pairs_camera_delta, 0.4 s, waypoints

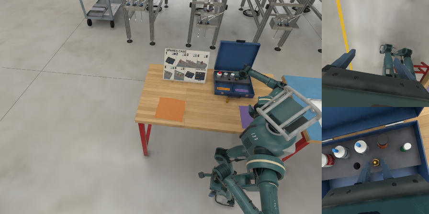R 738 -277 1753, 5 18 98, 99 9 -7, 30. L 286 428 1006, 0 62 79, 31 -75 59, 110. Base. Camera 1272, 0 -62 -79

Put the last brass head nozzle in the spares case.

R: position x=-18 y=+5 z=-60 rotation rx=-1.6 ry=-0.7 rz=-1.3 grip=+6 | L: position x=+0 y=+0 z=+0 | base forward=+0 left=+0 turn_left=+0.0
